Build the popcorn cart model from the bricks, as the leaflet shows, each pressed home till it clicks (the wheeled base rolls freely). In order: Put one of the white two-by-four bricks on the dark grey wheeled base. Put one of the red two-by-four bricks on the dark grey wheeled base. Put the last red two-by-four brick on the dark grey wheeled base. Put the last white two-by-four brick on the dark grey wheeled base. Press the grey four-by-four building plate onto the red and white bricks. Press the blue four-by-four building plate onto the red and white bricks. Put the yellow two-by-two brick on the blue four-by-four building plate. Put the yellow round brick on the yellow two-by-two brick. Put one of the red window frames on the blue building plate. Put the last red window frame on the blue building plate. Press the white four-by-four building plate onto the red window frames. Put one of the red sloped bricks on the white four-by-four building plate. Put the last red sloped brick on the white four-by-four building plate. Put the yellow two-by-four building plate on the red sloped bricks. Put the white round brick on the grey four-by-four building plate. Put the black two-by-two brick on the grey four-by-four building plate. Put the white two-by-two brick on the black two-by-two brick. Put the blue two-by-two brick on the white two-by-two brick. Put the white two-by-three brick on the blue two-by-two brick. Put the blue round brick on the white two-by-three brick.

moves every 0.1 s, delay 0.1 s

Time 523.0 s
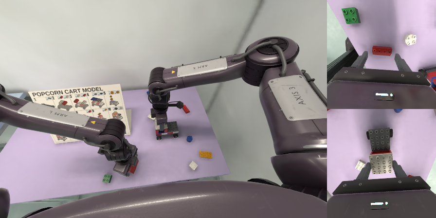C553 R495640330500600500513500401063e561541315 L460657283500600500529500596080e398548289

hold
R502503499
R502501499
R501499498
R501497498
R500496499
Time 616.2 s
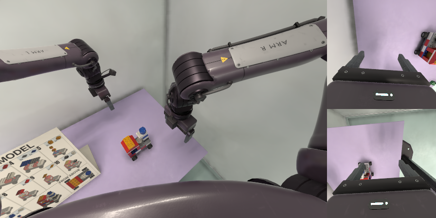C554 R512613305500600500563500422100e581519302 L422627355500600500563499422101e401532288

hold
hold
hold
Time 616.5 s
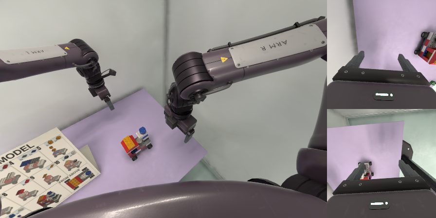C554 R512613305500600500563500422100e581519302 L422627355500600500563499422101e401532288

done
